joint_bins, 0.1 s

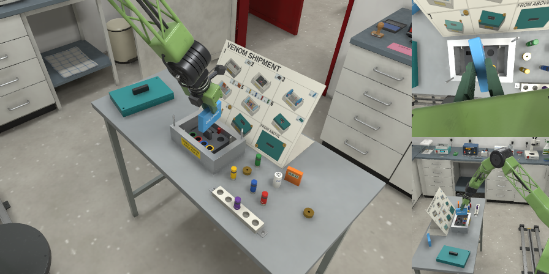R joints 13 51 94 48 26 89, 984 -129 175, 33 25 -91, 59 -81 -1, 21. Torso joints 816. Base. Camera 721 -900 818, 22 70 -68, 95 -31 -1

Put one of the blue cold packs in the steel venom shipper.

130 131 123 121 125 143 1 128 128 128 128
